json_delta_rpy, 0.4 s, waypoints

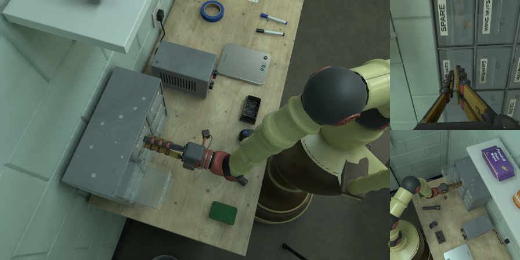R 646 260 251, 100 -1 0, 0 0 -100, 3. Camera 444 487 1114, 8 -33 -94, -95 -30 2

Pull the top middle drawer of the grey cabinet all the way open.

{"arm": {"position": {"x": -73.8, "y": -0.4, "z": 0.3}, "rotation": {"roll": 0.0, "pitch": -0.1, "yaw": 0.0}, "grip": 0.00}}
